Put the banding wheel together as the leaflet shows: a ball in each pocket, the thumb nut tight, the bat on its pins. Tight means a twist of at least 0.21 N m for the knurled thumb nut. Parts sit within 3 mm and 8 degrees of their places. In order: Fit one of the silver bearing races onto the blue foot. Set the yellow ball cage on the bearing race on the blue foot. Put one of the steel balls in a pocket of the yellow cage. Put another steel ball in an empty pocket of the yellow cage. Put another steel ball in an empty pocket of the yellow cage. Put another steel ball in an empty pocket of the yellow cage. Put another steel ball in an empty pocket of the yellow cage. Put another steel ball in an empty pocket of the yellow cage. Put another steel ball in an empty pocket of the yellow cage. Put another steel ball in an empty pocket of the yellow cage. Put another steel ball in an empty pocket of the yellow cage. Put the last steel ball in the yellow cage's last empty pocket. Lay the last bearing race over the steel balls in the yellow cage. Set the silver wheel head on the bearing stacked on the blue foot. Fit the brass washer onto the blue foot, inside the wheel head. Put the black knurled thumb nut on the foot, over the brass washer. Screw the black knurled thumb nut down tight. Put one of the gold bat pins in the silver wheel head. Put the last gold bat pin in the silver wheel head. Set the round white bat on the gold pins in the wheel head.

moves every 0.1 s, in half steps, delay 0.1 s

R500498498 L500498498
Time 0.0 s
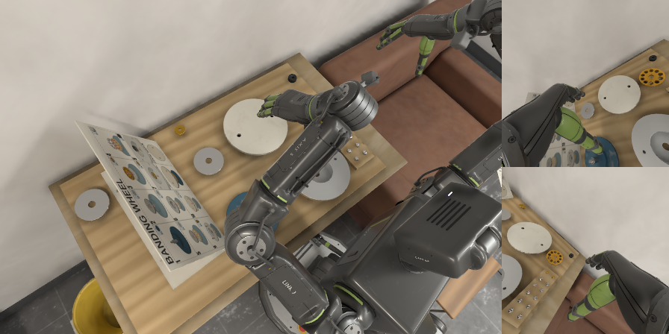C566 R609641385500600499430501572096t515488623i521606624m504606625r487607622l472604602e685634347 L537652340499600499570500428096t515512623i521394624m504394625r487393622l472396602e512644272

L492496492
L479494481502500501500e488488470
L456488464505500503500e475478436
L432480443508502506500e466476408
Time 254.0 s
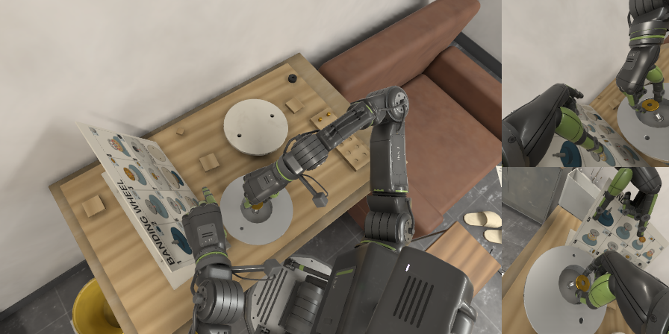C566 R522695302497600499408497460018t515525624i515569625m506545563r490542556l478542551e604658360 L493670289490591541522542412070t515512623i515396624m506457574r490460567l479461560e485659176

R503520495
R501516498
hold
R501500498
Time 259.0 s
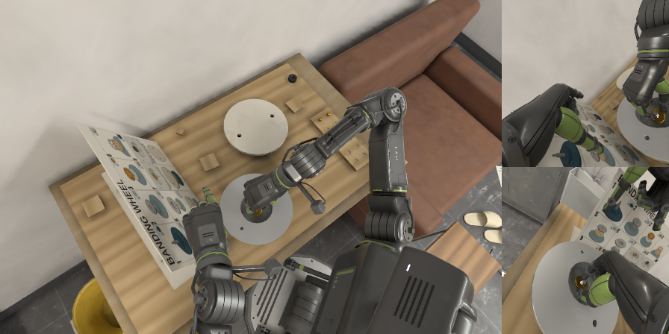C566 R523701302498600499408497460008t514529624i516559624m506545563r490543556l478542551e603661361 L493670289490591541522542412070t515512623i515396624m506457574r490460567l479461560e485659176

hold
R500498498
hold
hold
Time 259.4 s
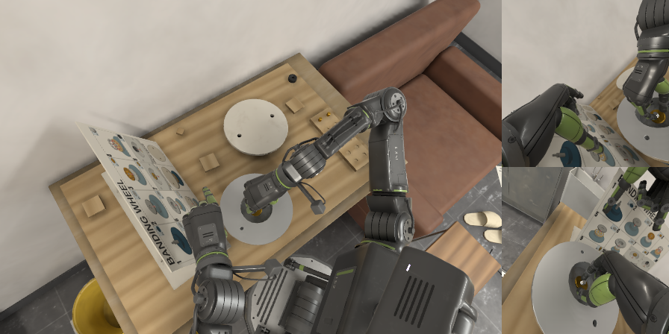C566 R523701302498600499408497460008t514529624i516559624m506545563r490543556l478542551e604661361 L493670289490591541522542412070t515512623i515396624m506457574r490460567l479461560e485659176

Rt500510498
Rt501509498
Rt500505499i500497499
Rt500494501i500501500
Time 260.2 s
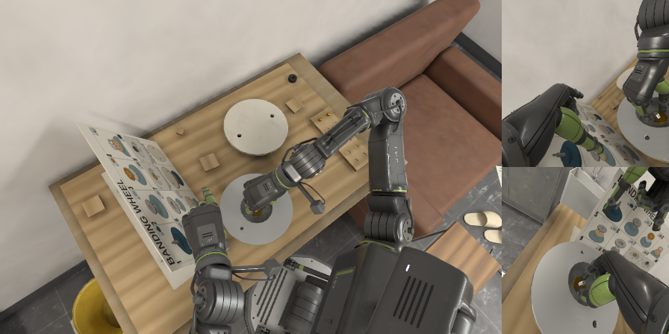C566 R523701302498600499408497460011t514527624i517562624m506545563r490543556l478542551e603661361 L493670289490591541522542412070t515512623i515396624m506457574r490460567l479461560e485659176

Ri499509501m500500506r500497504l501497504
Rt501497500m500500506r500499506l501499505
Ri499503500m500500506r500499506l501499505
Rm500499505l500500503
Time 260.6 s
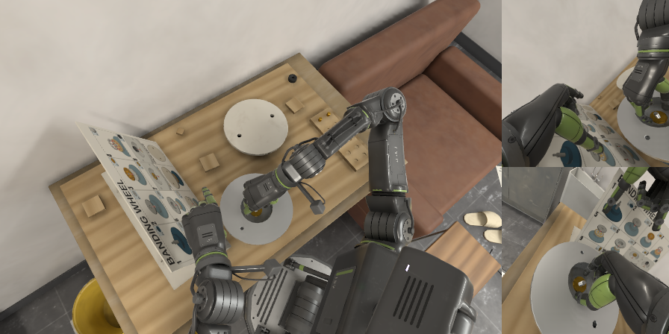C566 R522701302498600499408497460023t514521624i516573625m506544570r490540562l479539556e603661361 L493670288490591541522542412070t515512623i515396624m506457574r490460567l479461560e485659176

R501494498r500500503l500500502
R501486498l500500501
R500474498t500496500i500502500l500500501
R500462500t500498500
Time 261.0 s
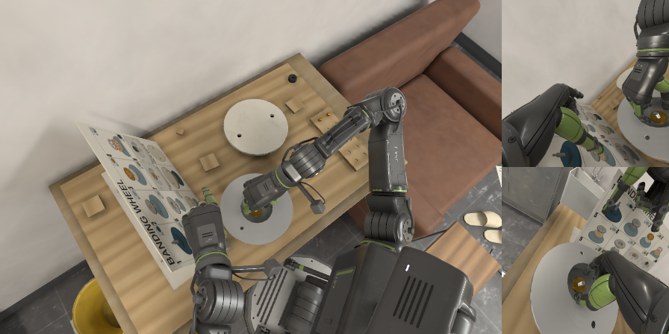C566 R522698302497600499408497460025t515519624i515575625m506543574r490540566l479539559e603660361 L493670289490591541522542412070t515512623i515396624m506457574r490460567l479461560e485659176

R502464500
R501480498
hold
hold
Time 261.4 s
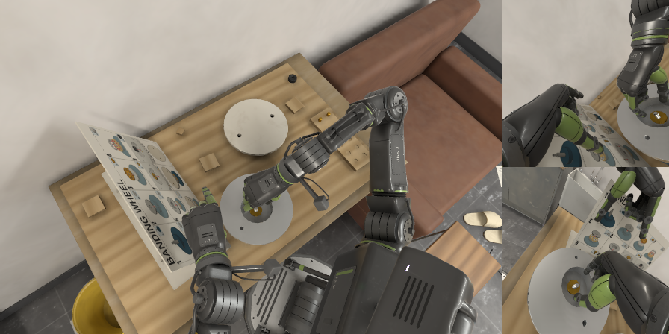C566 R522694302498600499408497460027t515517624i515576625m506543574r490540566l479539559e603658360 L493670289490591541522542412070t515512623i515396624m506457574r490460567l479461560e485659176

hold
R501498498
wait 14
R502482500
R503466503
R509450520500502500500
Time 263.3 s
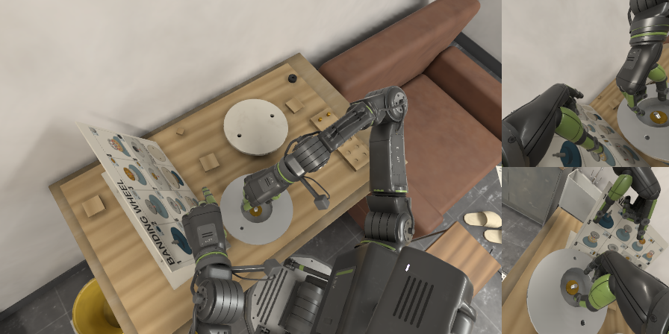C566 R522690302497600499408497460027t515517624i515576625m506543574r490540566l479539559e603657360 L493670289490591541522542412070t515512623i515396624m506457574r490460567l479461560e485659176

R516446545500506500500t500497500i500503500
R524474578500514500500e550522508
R533508605502518500500e567542512
R536526615501520498500e571556513
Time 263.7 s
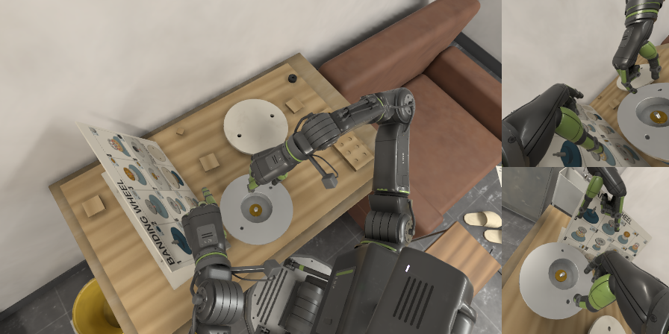C566 R527685319497600499405497468031t515515624i515579625m506543574r490540566l479539559e614663361 L493670288490591541522542412070t515512623i515396624m506457574r490460567l479461560e485659176

R536528615500522498500
R536526615500522498500
R536526615502522500500
R534526615502522500500
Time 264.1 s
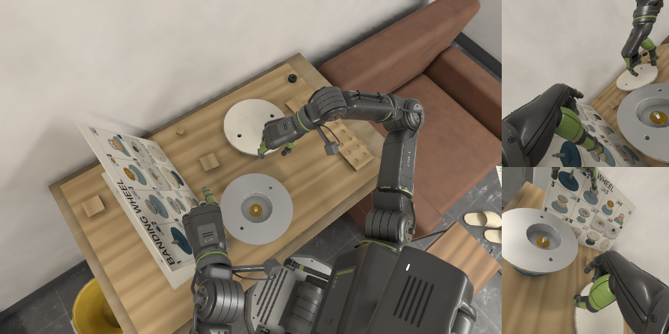C566 R535692344498600499401498484032t515515624i515579625m506543574r490540566l479539559e627675362 L493670289490591541522542412070t515512623i515396624m506457574r490460567l479461560e485659176

R534526615501520498500
R535526613501520498500
R535526613502522500500
R533526613502522500500
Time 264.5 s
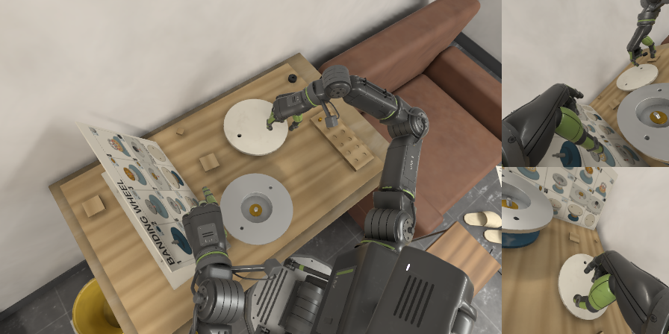C566 R543698370498600499400498501032t515515624i515579625m506543574r490540566l479539559e634683361 L493670289490591541522542412070t515512623i515396624m506457574r490460567l479461560e485659176

R533526613501520498500
R533526613501520498500
R533524613502522500500
R536526615502522500500
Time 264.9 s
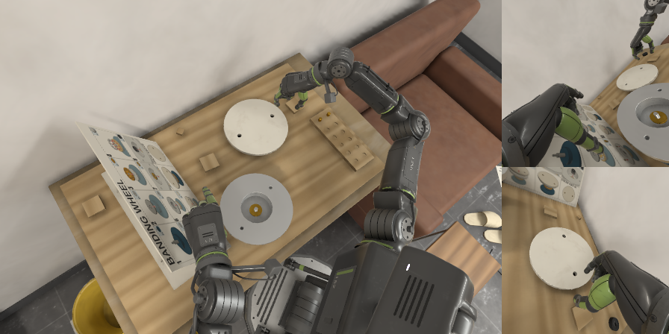C566 R552705399499600499402500519032t515515624i515579625m506543574r490540566l479539559e635684360 L493670289490591541522542412070t515512623i515396624m506457574r490460567l479461560e485659176

R533526613502520500500
R533524613502522500500e473482507
R531524612502522500500e463474509
R529522606504520499500
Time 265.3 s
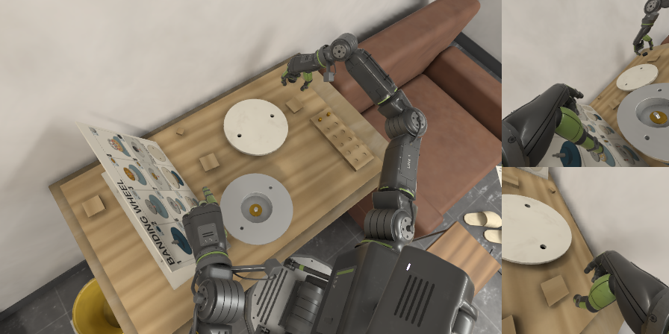C566 R559711422500600498405500532032t515515624i515579625m506543574r490540566l479539559e629681362 L493670289490591541522542412070t515512623i515396624m506457574r490460567l479461560e485659176

R526518592504518499500
R516512564502512500500
R510506539502508501500
R502498516
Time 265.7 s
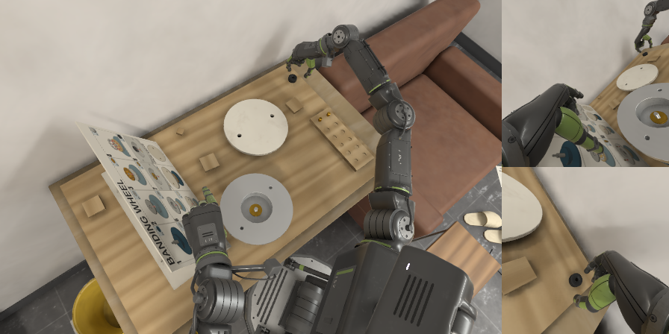C566 R564715438500600499409500542032t515515624i515579625m506543574r490540566l479539559e619678364 L493670289490591541522542412070t515512623i515396624m506457574r490460567l479461560e485659176

R499494502
R500496498
hold
hold
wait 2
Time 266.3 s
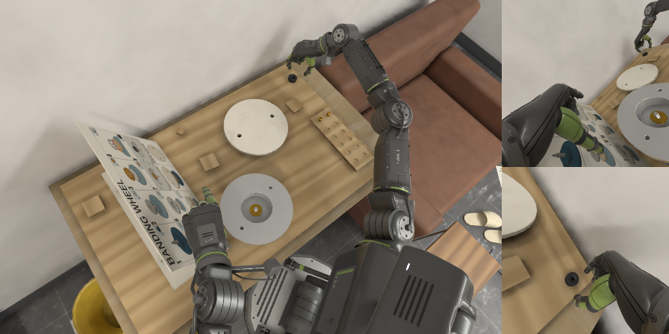C566 R563715438500600500409500542032t515515624i515579625m506543574r490540566l479539559e618678364 L493670289490591541522542412070t515512623i515396624m506457574r490460567l479461560e485659176

hold
R501494496
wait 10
R491502488t500502500i500499500
R482508480t501507500i501494500m500500499r500500499l500500499
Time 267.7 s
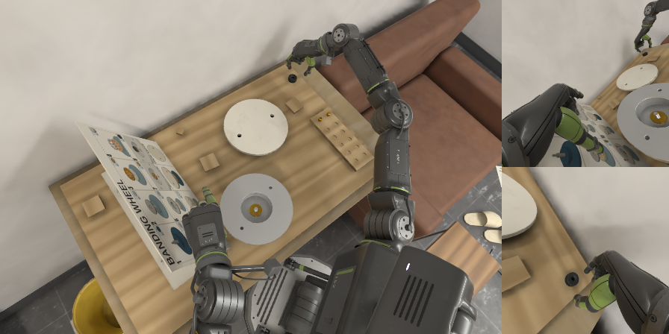C566 R563715438500600500409500542032t515515624i515579625m506543574r490540566l479539559e619678364 L493670289490591541522542412070t515512623i515396624m506457574r490460567l479461560e485659176

R485514481t500503500i500498500m500500501r500500499l501500500
R491520490t500507500i500494500m500500499r500500499l500500499
R499522494t500498500i500501500m500500501r500500501l500500501
R499518496500500500500
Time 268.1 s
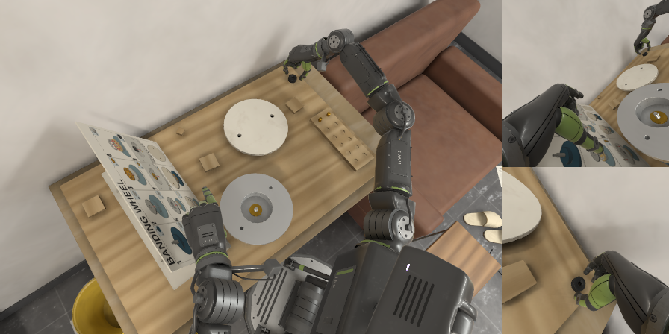C566 R560719435500600500409500542023t515521624i515574625m506543574r490540565l479539559e621680364 L493670289490591541522542412070t515512623i515396624m506457574r490460567l479461560e485659176

R501510498
hold
hold
Rt500505500i500496500
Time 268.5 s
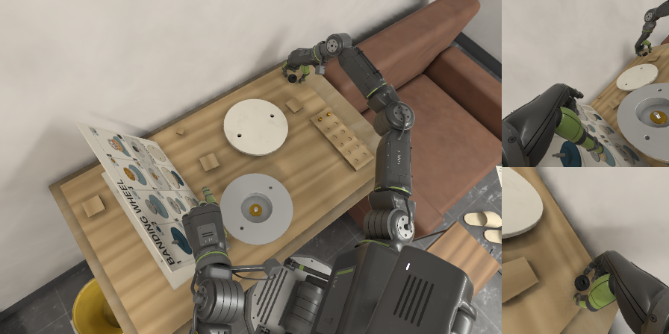C566 R560722435500600500409500542028t515517624i515576625m506543574r490540566l479539560e622680364 L493670289490591541522542412070t515512623i515396624m506457574r490460567l479461560e485659176

hold
Ri500496500
Rt500504500i500496500
R499498496
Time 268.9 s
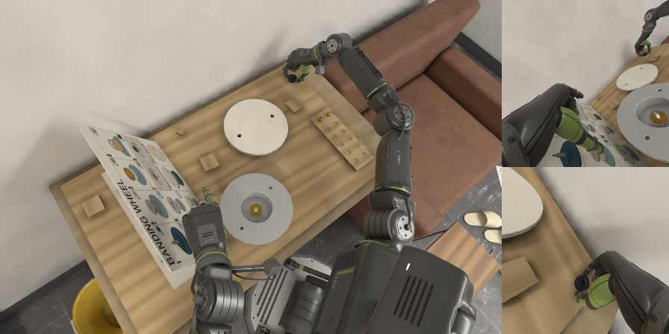C566 R560722435500600500409500542020t515522624i515571625m506543574r490540566l479539560e622680364 L493670289490591541522542412070t515512623i515396624m506457574r490460567l479461560e485659176

Rt500504500i500496500
Rt500504500i500496500
R501496498
Rt500503499m500500499r500500499l500500499
Rt500508498i501492498m500500497r500500497l500500498
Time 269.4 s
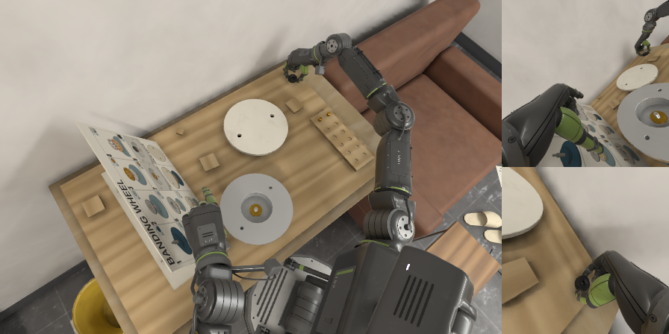C566 R560722435500600500409500542016t515525625i515569626m506543574r490540566l479539560e622681364 L493670289490591541522542412070t515512623i515396624m506457574r490460567l479461560e485659176

Rt500512497i501488497l501500497
Rt501511497m500500497r500500497
Rt501512497i501488497m500500497r500500497l501501497
Rm500500497r500500497
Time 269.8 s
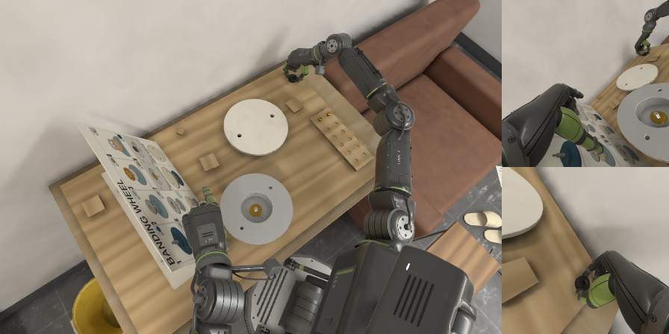C566 R560722435500600500409500542014t515526624i515568625m507543571r490540563l479539557e622681364 L493670289490591541522542412070t515512623i515396624m506457574r490460567l479461560e485659176

Rm500500497r500500497l500500498
Ri502488497m500500497r500500497l500500498
R501494498
R501484498m500500497r500501497l500501498
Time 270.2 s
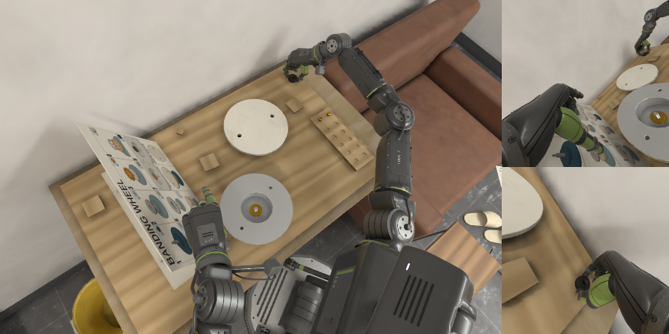C566 R560722435500600500409500542014t515526624i515568625m507543567r490540559l479540554e622680364 L493670289490591541522542412070t515512623i515396624m506457574r490460567l479461560e485659176

R500468494
R497446482500498500500
R491434463500494500500t502512497m500501498r499501499l500501499
R479444427500488500500
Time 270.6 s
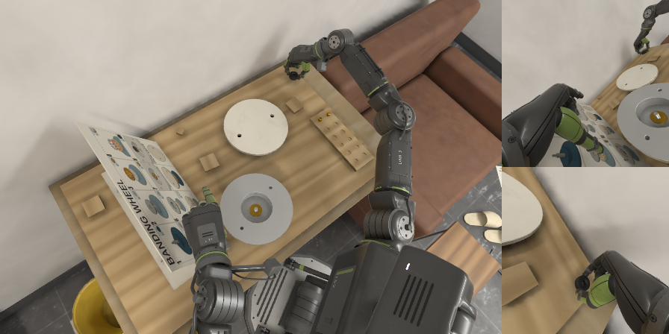C566 R559714433500600500409500541014t515526624i516568625m507543564r490541557l479541552e623679364 L493670289490591541522542412070t515512623i515396624m506457574r490460567l479461560e485659176

R471460394500482500500
R470470382500478500500m500501499r500501499
R466472377500476500500
R466472377500476500500
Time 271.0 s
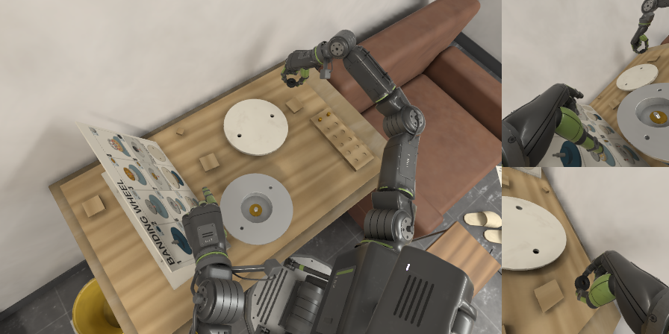C566 R552705407500600501403500526015t515527624i516568625m507545562r490542556l478542551e632682361 L493670289490591541522542412070t515512623i515396624m506457574r490460567l479461560e485659176

R464472375498476500500
R464474375498476499500
R464474377498476499500
R464474377498476500500e490482501
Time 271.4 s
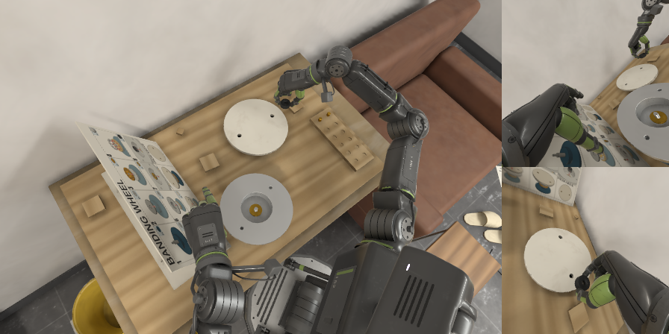C566 R545700384500600501401500510015t515527624i516568625m507545562r490542556l478542551e633682361 L493670289490591541522542412070t515512623i515396624m506457574r490460567l479461560e485659176

R464474375498476500500e486474502
R464474377498478500500
R466474377498478500500
R464474375498476500500
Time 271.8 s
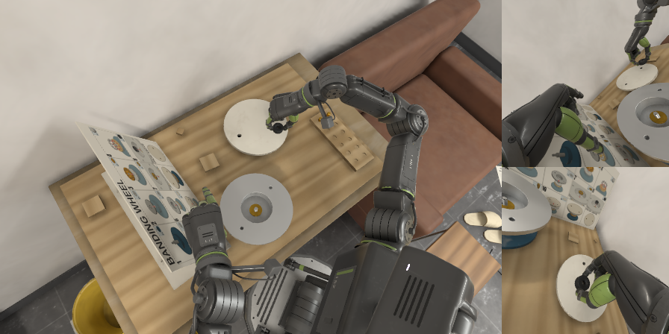C566 R537695357500600501400500493015t515527624i516568625m507545562r490542556l478542551e628676362 L493670289490591541522542412070t515512623i515396624m506457574r490460567l479461560e485659176

R464474375498476500500
R464474377498476500500e450448498
R466474377498476500500e445442494
R467474379498478500500e437442489
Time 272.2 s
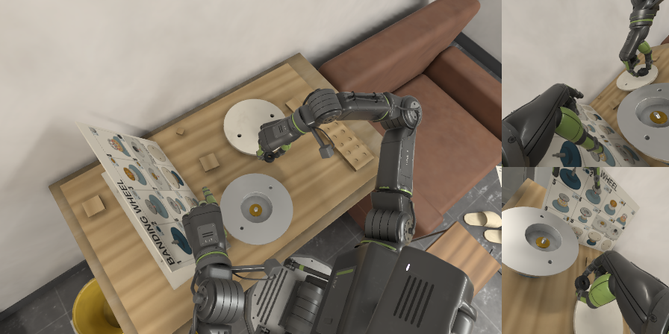C566 R529689330500600500403500475015t515527624i516568625m507545562r490542556l478542551e616665362 L493670289490591541522542412070t515512623i515396624m506457574r490460567l479461560e485659176

R468478384498478500500
R474492406500482500500
R480508431500488500500
R490518461
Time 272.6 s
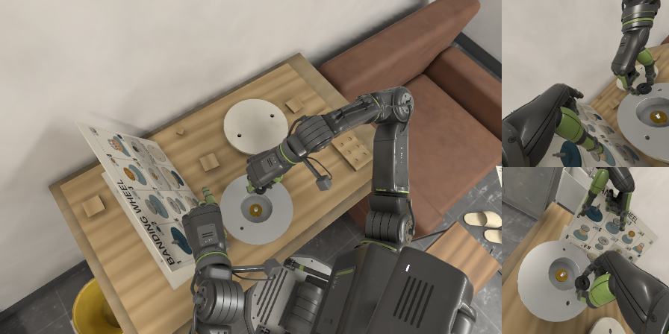C566 R522687308501600501408501461015t515527624i516568625m507545562r490542556l478542551e603656359 L493670288490591541522542412070t515512623i515396624m506457574r490460567l479461560e485659176

R499520488
R502512500
hold
hold
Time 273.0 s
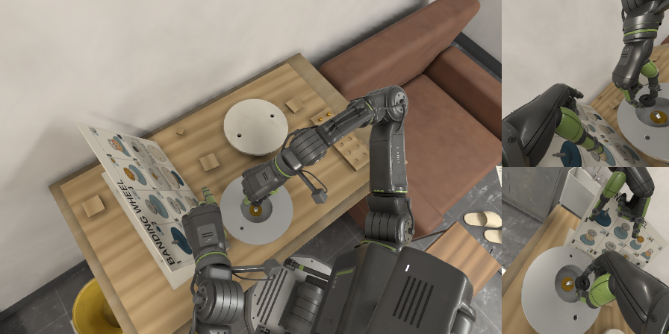C566 R522690305500600500408500460015t515527624i516568625m507545562r490542556l478542551e603657359 L493670289490591541522542412070t515512623i515396624m506457574r490460567l479461560e485659176

R501498498
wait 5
R502500500
hold
hold
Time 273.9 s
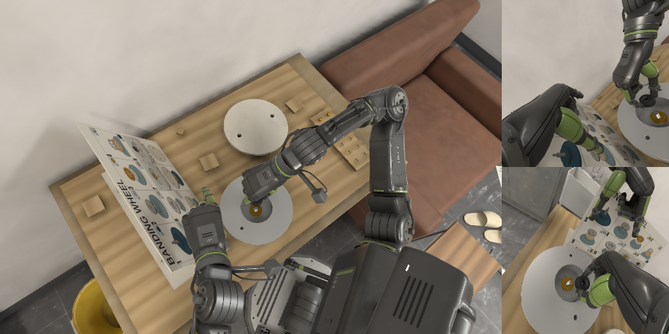C566 R522691305500600500408500460015t515527624i516568625m507545562r490542556l478542551e603657360 L493670289490591541522542412070t515512623i515396624m506457574r490460567l479461560e485659176

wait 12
R501504489
R503514481
R503520481
R503522487e500500500
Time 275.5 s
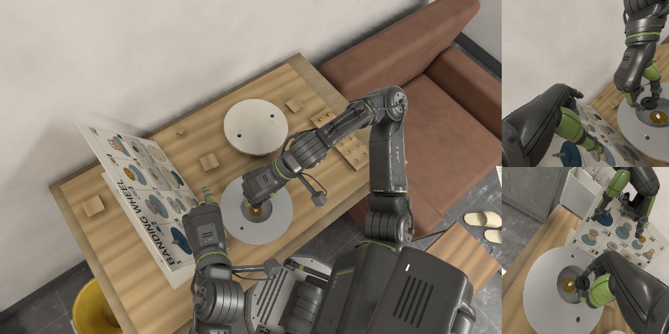C566 R522694302500600500408500460015t515527624i516568625m507545562r490542556l478542551e602657360 L493670288490591541522542412070t515512623i515396624m506457574r490460567l479461560e485659176

R502520493e505502503
R503516497e503504503
R501508498
hold
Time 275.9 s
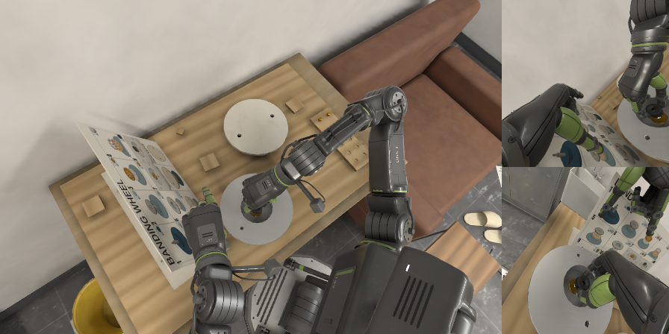C566 R522697302500600500408500460015t515527624i516568625m507545562r490542556l478542551e602658360 L493670289490591541522542412070t515512623i515396624m506457574r490460567l479461560e485659176

R501498498
hold
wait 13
R502500500
R502502500
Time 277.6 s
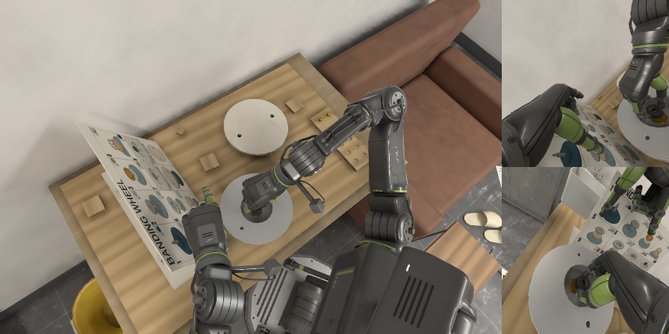C566 R522698302500600500408500460015t515527624i516568625m507545562r490542556l478542551e602658360 L493670288490591541522542412070t515512623i515396624m506457574r490460567l479461560e485659176

R502504500
R501504498
R501504498
R501504498
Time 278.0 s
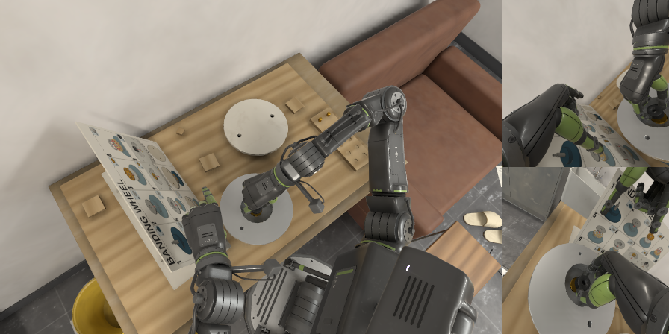C566 R522699302500600500408500460015t515527624i516568625m507545562r490542556l478542551e602658360 L493670289490591541522542412070t515512623i515396624m506457574r490460567l479461560e485659176

R501506498
R501506498
R502504500
R500502500
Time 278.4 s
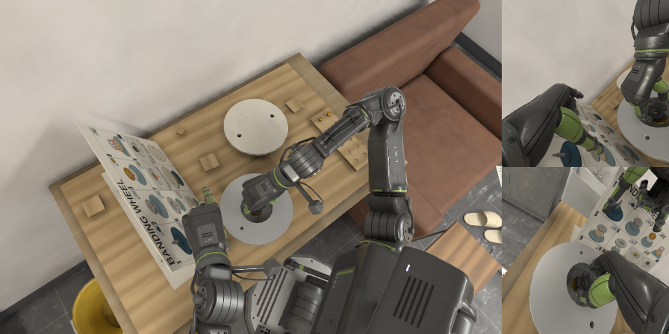C566 R522700302500600500408500460015t515527624i516568625m507545562r490542556l478542551e602659360 L493670288490591541522542412070t515512623i515396624m506457574r490460567l479461560e485659176

R502502500
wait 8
Rt501511498i501487497r500501500
hold
hold
hold
R502502500
R502502500500500500500
hold
hold
hold
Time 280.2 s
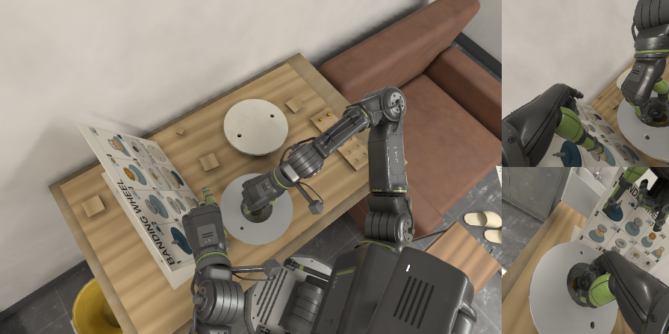C566 R522700302500600500408500460015t515526624i515568625m507545562r490543556l478542551e602659360 L493670288490591541522542412070t515512623i515396624m506457574r490460567l479461560e485659176

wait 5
R502498500
hold
hold
hold
R502498500
hold
hold
hold
R502500500500536500500
R501502498500572500500
R501502498500582500500
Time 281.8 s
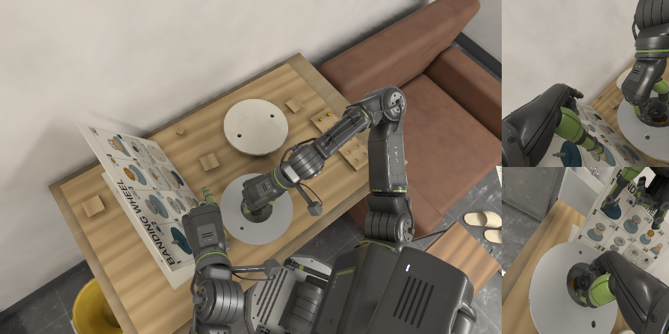C566 R522701302500600500402500478015t515527624i515568625m507545562r490543556l478542551e601655359 L493670289490591541522542412070t515512623i515396624m506457574r490460567l479461560e485659176

R501502498498584500500e468436463
R501502498500586500500
R501502498500584500500
R501502498500586500500e442436436
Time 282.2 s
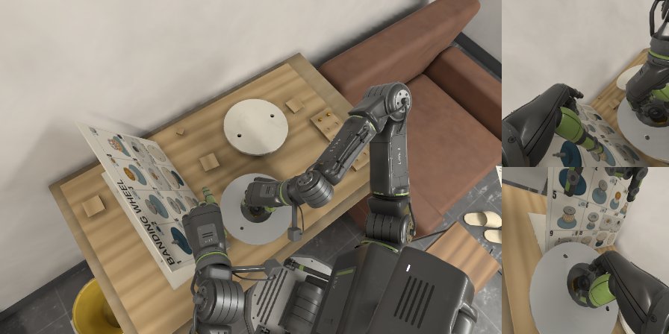C566 R522701302500600499412500548015t515527624i515568625m507545562r490543556l478542551e592641350 L493670288490591541522542412070t515512623i515396624m506457574r490460567l479461560e485658176

R501502498500580500500t501508498i502490497
R503502497500546500500t500503499i500497499
R503502497500504498500t501499500i500501500
R504500499501454498500t502497500i500503500
